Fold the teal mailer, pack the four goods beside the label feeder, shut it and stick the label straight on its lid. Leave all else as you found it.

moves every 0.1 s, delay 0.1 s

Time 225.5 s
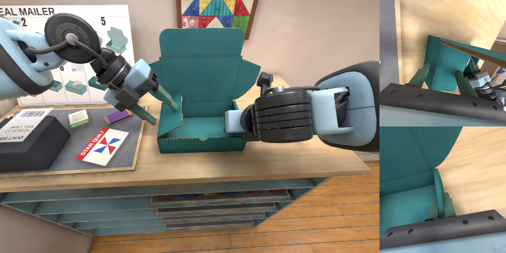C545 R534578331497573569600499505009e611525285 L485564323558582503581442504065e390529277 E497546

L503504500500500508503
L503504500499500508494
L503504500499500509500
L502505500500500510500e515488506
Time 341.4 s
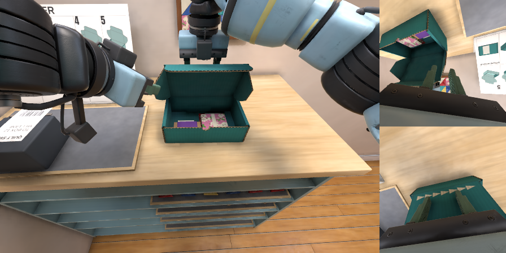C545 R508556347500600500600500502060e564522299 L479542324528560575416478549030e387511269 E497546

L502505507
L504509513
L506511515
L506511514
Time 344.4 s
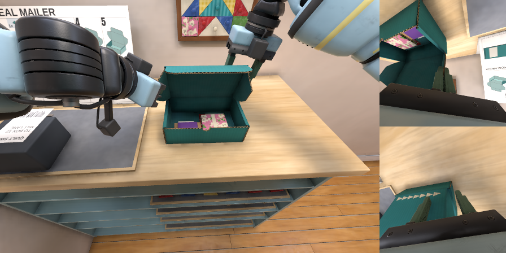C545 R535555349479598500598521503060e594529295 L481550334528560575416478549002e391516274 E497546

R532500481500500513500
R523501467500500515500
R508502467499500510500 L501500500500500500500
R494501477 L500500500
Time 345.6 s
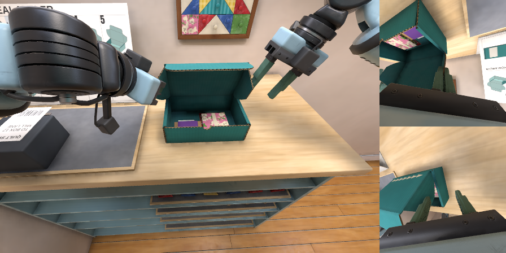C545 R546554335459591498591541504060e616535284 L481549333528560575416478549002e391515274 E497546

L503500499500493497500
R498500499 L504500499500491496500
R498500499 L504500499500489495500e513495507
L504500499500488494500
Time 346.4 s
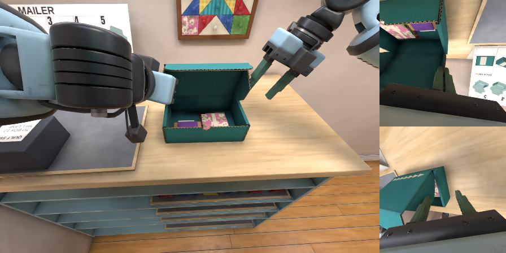C545 R545554335459591498591541504060e615535284 L484550332512558581403489522002e401514280 E497546

R497500499 L504500499500488495500
R497500499 L505501500500488495500
R497501498 L505501500501487495500e519497507
R497501497 L504502499502488495500
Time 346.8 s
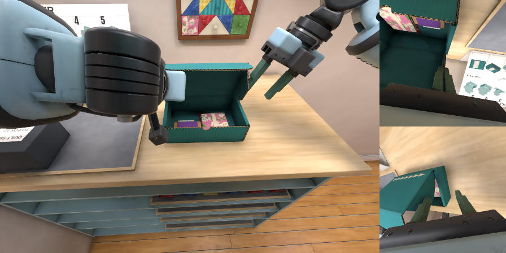C545 R544554335459591498591541504060e615535284 L486550332501557582400497503002e408513283 E497546

R498501498500500500500 L503501499502493497500
R499500499
hold
hold
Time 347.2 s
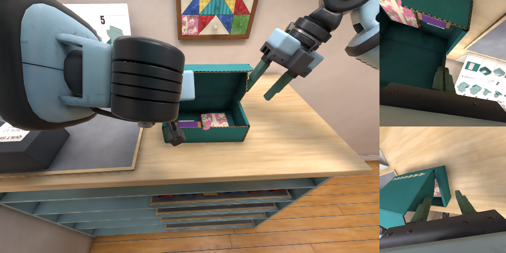C545 R543554334459591498591541504060e615535284 L487550332494555583400502491002e413513285 E497546

R499501499 L500501499501500500500
R500502498 L500502498503500500500
R500503497 L501503497505501501500
R500504497 L501504497506501501500
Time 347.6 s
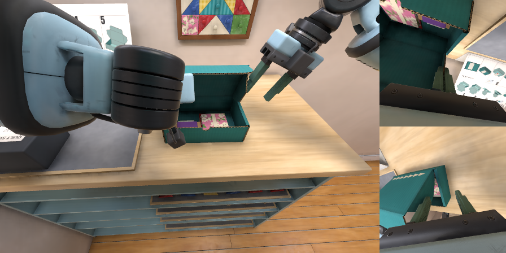C545 R543555333459591498591541504060e615535284 L487550331494552585400503491002e413513285 E497546

R500504497 L501504497505501500500
R500504497 L501504498505500500500
R500504497 L501503497506500501500
R499504497 L501504497506501501500
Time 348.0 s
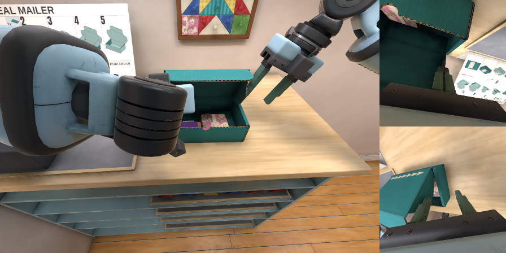C545 R544556332459591498591541504060e616536283 L487552330494545589400503491002e414514286 E497546

R499504497 L501504497505501501500
R499504497 L501504497505500501500
R500504497 L501504497505500501500e505499502
R499504497 L501504497505501500500e505496500
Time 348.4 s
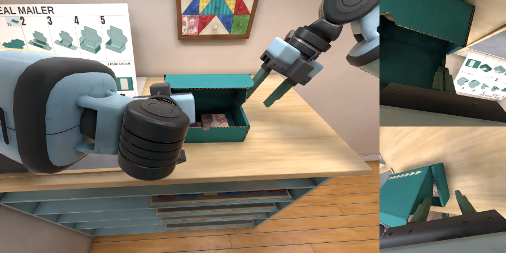C545 R544558331459591498591541504060e617537283 L487554329493537593400503491002e416516287 E497546

R499504497 L501504498505501500500
R500505497 L501504498506500501500e508495501
R500504498 L501503498506500501500e510491500
R500504498 L501503498506500501500e510492500
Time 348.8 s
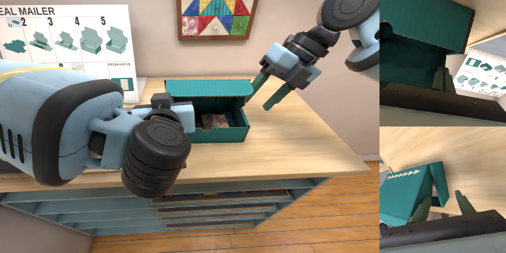C545 R543560330459591498591541504060e618539282 L487556328493529595400504492002e418515287 E497546

R500505498 L501504498505500501500e510495500
R500505498 L501504499505501501500e509495500
R499504498 L501504499506501501500e510494500
R499504499 L500503499506501501500e511494499
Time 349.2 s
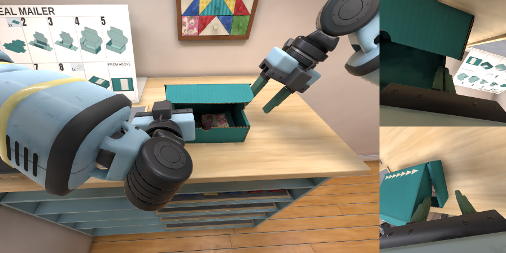C545 R544562329459591498591541504060e619539281 L487557327494522597400504493002e422512287 E497546

R500505499 L500504499506500501500e511495500
R500505499 L500504499505500501500e512495500
R500505499 L500504499506500501500
R500505499 L500504499506501502500e512498501
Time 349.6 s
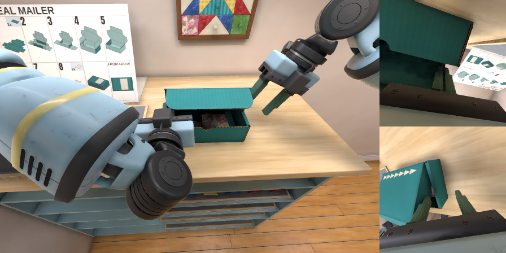C545 R544563329459591498591541504060e619540281 L487559327494514599400504493002e426510287 E497546

R500505499 L500504499506501502500
R500504499 L500503499505500501500
hold
hold
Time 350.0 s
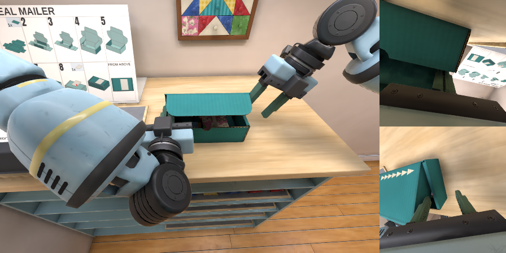C545 R544565328459591498591541504060e620541280 L487560326494506600400503494002e430510288 E497546

hold
R504499500
R508496501500500499500
R507486503500500496500
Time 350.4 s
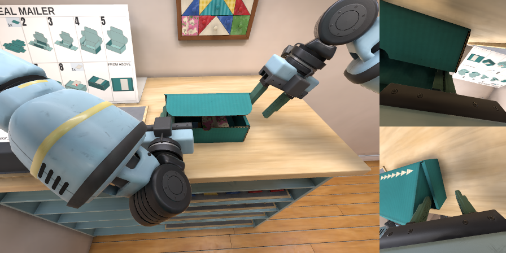C545 R545565328459591498591541504060e620541280 L487560326494506600400503494002e431511288 E497546

R504476505501500493500e490480508
R502471507501501491500
R501472507500501490500
R492479508500500490500
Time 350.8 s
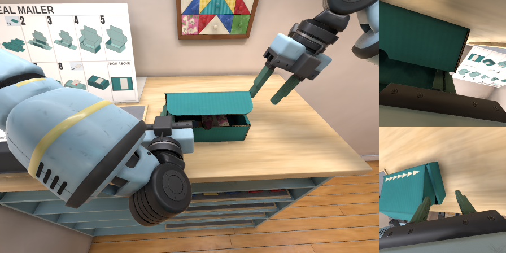C545 R547554330469595499595531503060e617533283 L487560326494506600400502494002e431510288 E497546

R482486508500500491500
R476488508500500491500e469480515
R475489507501500491500e469474512
R470495505501500491500 L500500500
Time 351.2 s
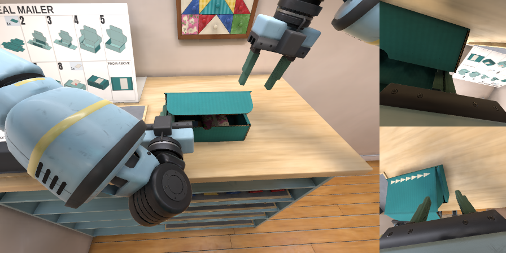C545 R539547334482598499598518504060e605525289 L487559326494506600400502494002e430510288 E497546

R464502503501500492500
R461507502500500493500e463489511
R462504502500500494500e463481506
R460507503501500494500
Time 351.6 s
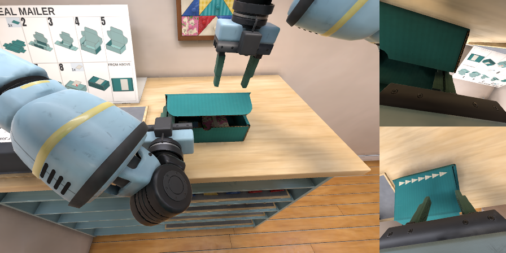C545 R524549335494600499600506504060e590519294 L487561326494506600400502494002e431511288 E497546

R459512504501500495500
R473509503
R491504501
hold
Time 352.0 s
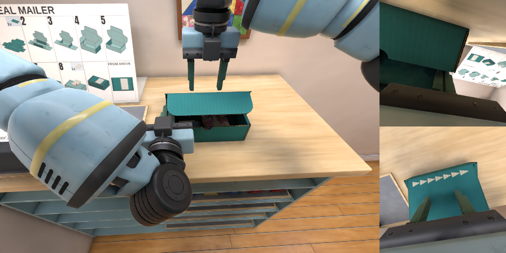C545 R510552336500600500600500504060e574516297 L487560326494506600400502494002e431510288 E497546

hold
R500501500
R501503499
R501503499
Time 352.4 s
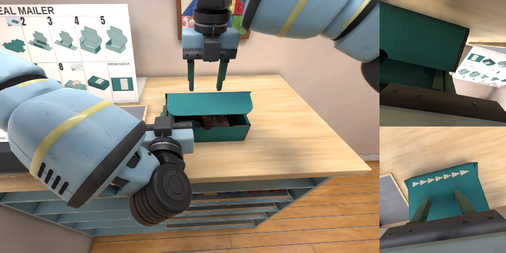C545 R510552336499600500600501504060e574516297 L487560326494506600400502494002e431510288 E497546

R501503499
R501503499
R501503499
hold
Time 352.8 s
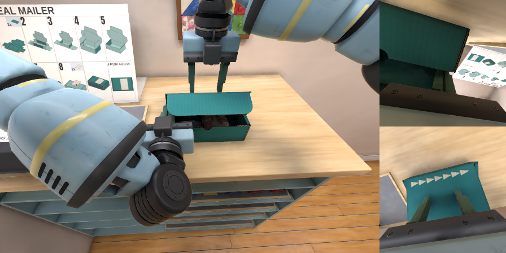C545 R511554336499600500600501504060e575517297 L487560326494506600400502494002e431510288 E497546

hold
hold
L500499500500500500516
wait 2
R500502500
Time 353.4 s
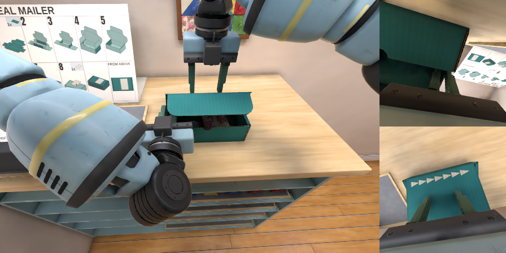C545 R511554336499600500600501504060e575517297 L487560326494506600400502494018e431510288 E497546

hold
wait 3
L499501494
L498501486e507492498
L498500476496503501500e508482493
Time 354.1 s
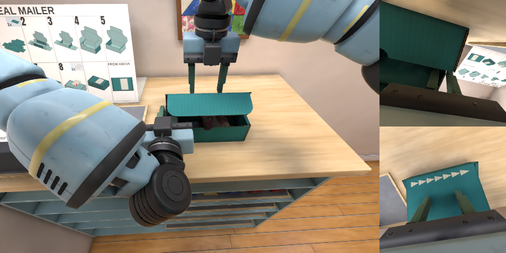C545 R511554336500600500600500504060e575517297 L487560325494506600400502494018e431510288 E497546

L498498471492505502482
L494495480490504501500
L489492493490502501500
R500501500 L486490499490502500500e467484485
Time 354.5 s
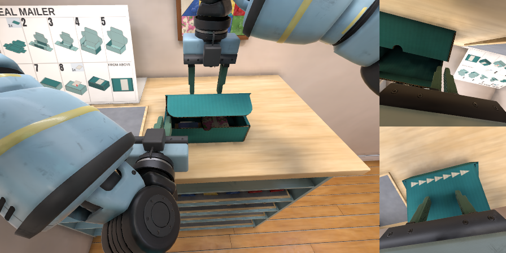C545 R511554336500600500600500504060e575517297 L485560316499516599400500499000e429504285 E497546

L487489499491503500500
L494484498491503500500e467491485
L501478498490503501500e470498487
L505474499490503501500e473501489
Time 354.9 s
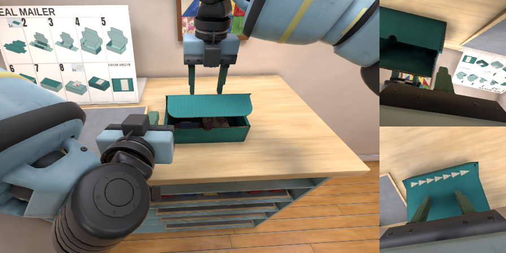C545 R511555336500600500600500504060e576517297 L481555315503529596400500503000e415499279 E497546

L507476499492504500500e479504493
L517485498495505500500e496511505
L527495496497505500500
L532500496498506500500
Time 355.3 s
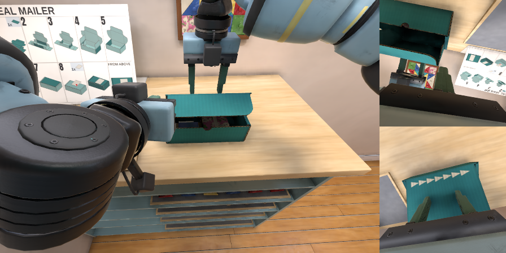C545 R511554336500600500600500504060e576517297 L485545314508540591400500509000e408500277 E497546

L532500495499506500500
L530501496500505500500
L529503498501504500500
L528504500502504499500
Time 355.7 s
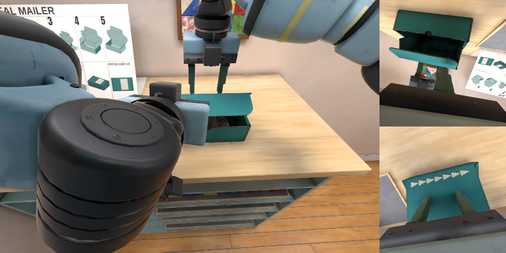C545 R511554336500600500600500504060e575517297 L498545312515542589401500517000e418501281 E497546

L525505501502503499500
L519506502501502500500
L514507502e514501503
L507505502
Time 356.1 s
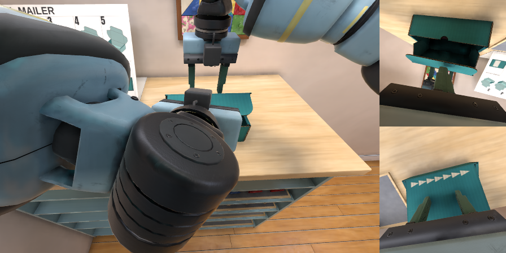C545 R511554336500600500600500504060e575517297 L509547312519540589402500521000e427503284 E497546

hold
hold
hold
R500501499500501500500 L501502500
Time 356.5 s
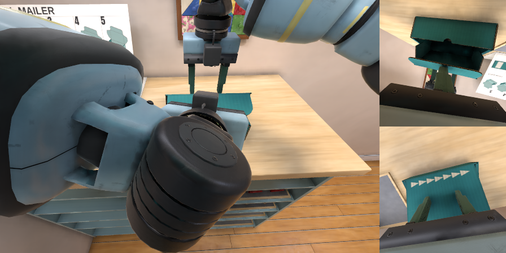C545 R511554336500600500600500504060e576517297 L510548313519540589402500521000e429503285 E497546

R501502498 L502503500499500500500
R501502498 L501505501
L501505502
L500506502
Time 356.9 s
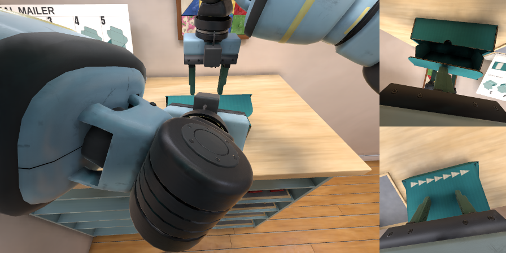C545 R511554335500600500600500503060e576517297 L511549313519541589402500521000e430504285 E497546

L500507501
R500501500 L500508502
R500501500 L500507503
L501507503
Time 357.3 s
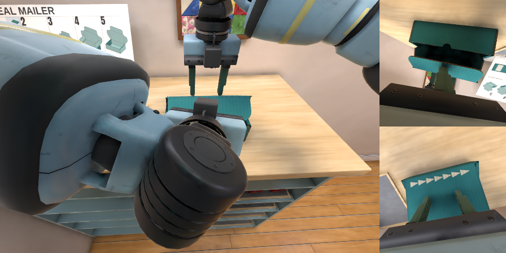C545 R511555335500600500600500503060e576517297 L511552313519541589402500521000e430506286 E497546

L501507503
R500500500 L500507503
R500501499 L499507504
L499507505
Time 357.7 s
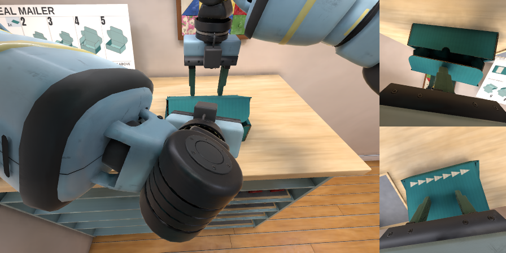C545 R511555335500600500600500503060e576518297 L511555315519541589402500521000e431508287 E497546

R500501500 L499506505
L500505504
L500505504
R500501499 L500506504
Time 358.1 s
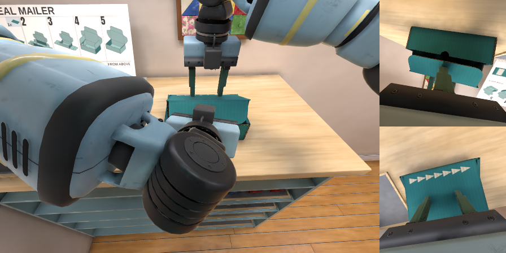C545 R511555335500600500600500503060e577518297 L511557316519541589402500521000e430509287 E497546

L500505504e500500500
R500501500e500496499
L500501501
hold
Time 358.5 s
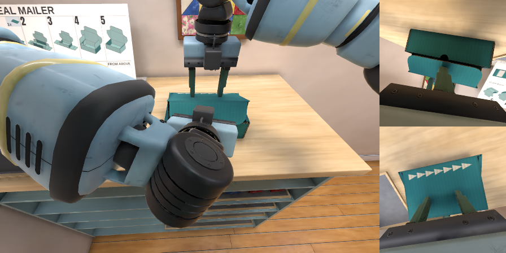C545 R511556334500600500600500503060e577517297 L511559318519541589402500521000e430509288 E497546

hold
R497503507499493501528
R495505515498486503500
R493506518498483504500
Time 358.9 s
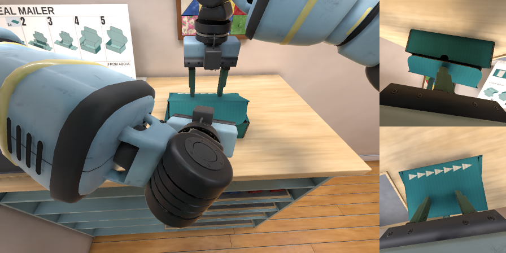C545 R511556335499600500600501507066e576517297 L511559318519541589402500521000e430510288 E497546

R493506518499483504500
R493506518499483504500
R494506519499483505500
R494506519499483505500
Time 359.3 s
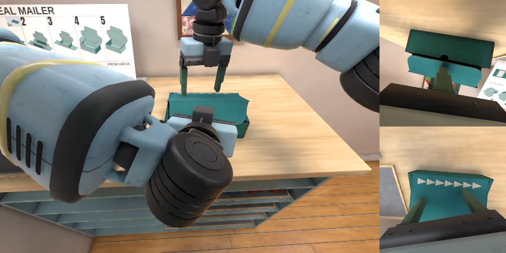C545 R508558343494600496595507532088e570521299 L511559318519541589402500521000e430510288 E497546

R495506518499484504508
R496506512498490506500
R498507505496496508500
R500507502495499509500
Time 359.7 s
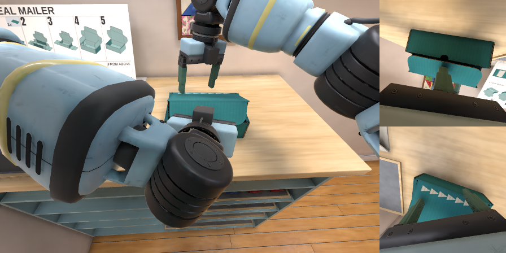C545 R506561350487599491585516551096e564524300 L511559318519541589402500521000e430510288 E497546

R499507501495500509500
R500505499495501509500
R501503497495501508500
R501502496496500508500
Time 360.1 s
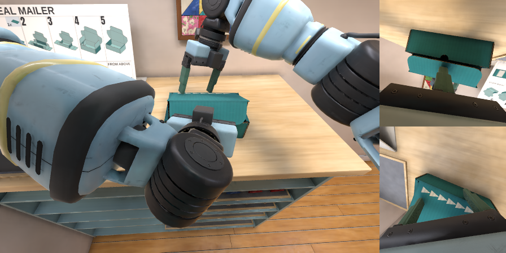C545 R505564350474595483581531549096e566529300 L511559318519541589402500521000e430510288 E497546

R501502496496500507500e511505500
R501503497497500504500
R500502498498500502500
hold
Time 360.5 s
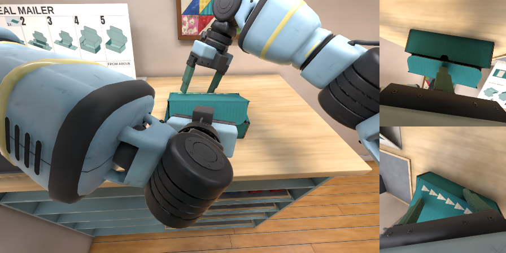C545 R506564349465591479578540548096e570531300 L511559317519541589402500521000e430510288 E497546

hold
L501500502
L502500502
L502500503501501500500
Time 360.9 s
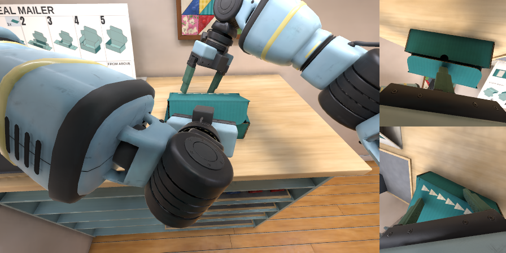C545 R506564349465591478578541548096e570531301 L511559318519541589402500521000e430509288 E497546

L502500503
L501500503
L501499503
hold
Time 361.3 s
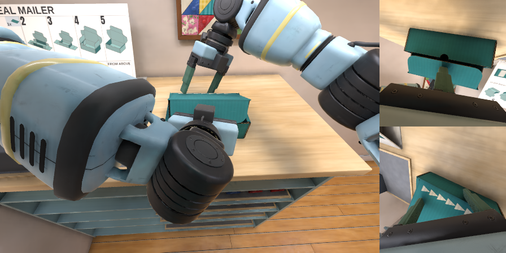C545 R506564349465591478578541547096e570531301 L511558318520540589402500522000e430510288 E497546

L500499503
L501500503
L501500503
L501500503
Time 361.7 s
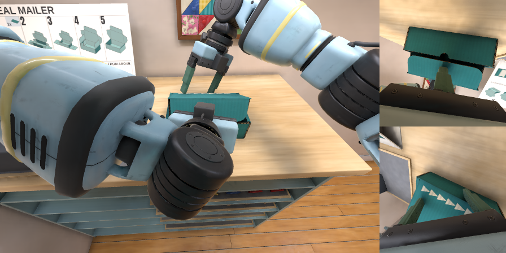C545 R506564349465591478578541547096e570531301 L511558319520540589402500522000e430510288 E497546

hold
hold
L500500502
hold
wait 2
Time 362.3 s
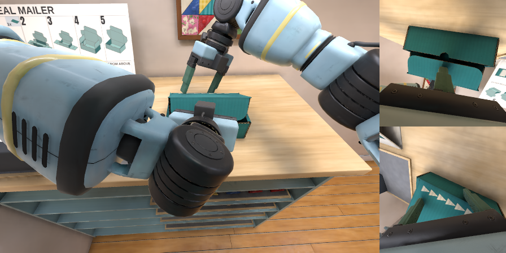C545 R506564349465591478578542547096e570531301 L512558320520540589402500522000e430510288 E497546

L500501503
L500502504
hold
L500503503
L499504504
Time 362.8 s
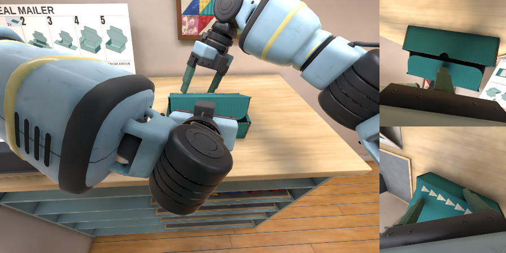C545 R506564349465591478578542547096e570531301 L512558320520540589402500522000e430510288 E497546

hold
hold
hold
L500503502
R499502500 L500505502
